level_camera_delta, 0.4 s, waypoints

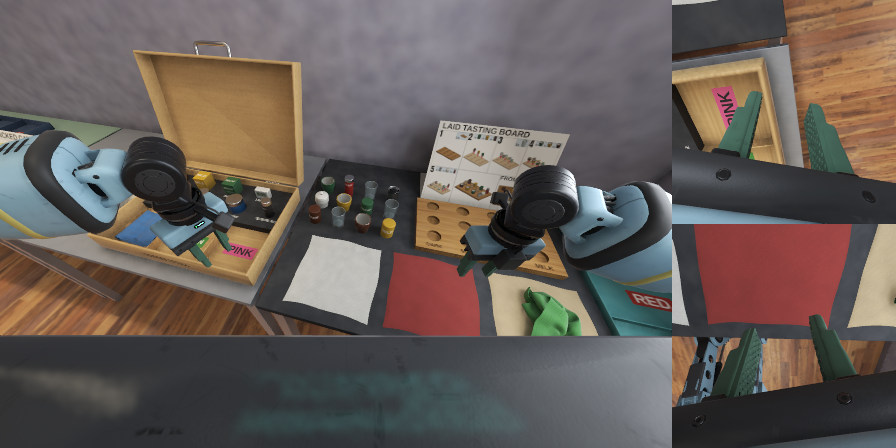R 297 425 242, 0 100 0, 100 0 0, 44. L -254 396 266, 0 100 -1, -59 -1 -81, 39. Base. Head 0 49. Camera 1437, 0 75 66, 100 0 0

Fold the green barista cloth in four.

R499500501500500500500 L499500499501500500500 B489434508
